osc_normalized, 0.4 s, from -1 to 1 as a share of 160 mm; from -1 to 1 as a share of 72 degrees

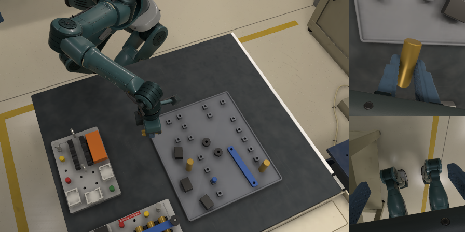R 416 -29 228, 0 0 -100, 0 -100 0, 110. L 232 634 92, 0 0 -100, 44 90 0, 21. Base. Camera 516 1039 1034, -35 -37 -86, -77 63 4

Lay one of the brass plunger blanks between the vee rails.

[0.000, 0.000, 0.000, 0.000, 0.000, 0.000, -1.00, 0.379, -0.214, 0.005, -0.003, 0.001, 0.050, 0.99, 0.000, 0.000, 0.000]
